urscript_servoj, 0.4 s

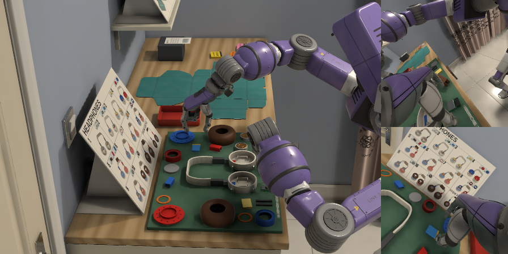R joints -33 147 72 79 85 -63 46, 667 -143 89, 0 0 -100, 100 6 0, 28, tips 15 17 124, 15 76 126, 6 44 74, -10 40 66. L joints 109 43 -56 108 108 -85 -30, 445 73 60, 0 0 -100, 9 100 0, 52, tips 15 0 124, 15 -90 124, 6 -43 74, -10 -41 66. Torso joints 355. Base. Camera 537 1467 988, 8 -87 -48, -100 -8 -3
servoj([-0.5847, 2.5624, 1.2573, 1.3833, 1.4879, -1.0925, 0.8027]) # right
rq_move(181) # right
set_thumb([0.015, 0.017, 0.124]) # right
set_index([0.015, 0.076, 0.126]) # right
set_middle([0.006, 0.044, 0.074]) # right
set_ring([-0.010, 0.040, 0.066]) # right
servoj([1.8991, 0.7516, -0.9727, 1.8797, 1.8869, -1.4845, -0.5254]) # left
rq_move(118) # left
set_thumb([0.015, 0.000, 0.124]) # left
set_index([0.015, -0.090, 0.124]) # left
set_middle([0.006, -0.043, 0.074]) # left
set_ring([-0.010, -0.041, 0.066]) # left
set_torso([0.355])
set_base([0.000, 0.000, 0.0000])

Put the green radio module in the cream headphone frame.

set_index([0.015, 0.076, 0.125]) # right
set_middle([0.006, 0.043, 0.074]) # right
set_ring([-0.009, 0.040, 0.066]) # right
servoj([1.8664, 0.7539, -0.9762, 1.8744, 1.8875, -1.4871, -0.5910]) # left
rq_move(182) # left
set_thumb([0.016, -0.018, 0.107]) # left
set_index([0.016, -0.075, 0.108]) # left
set_middle([0.006, -0.044, 0.074]) # left
set_ring([-0.010, -0.041, 0.065]) # left
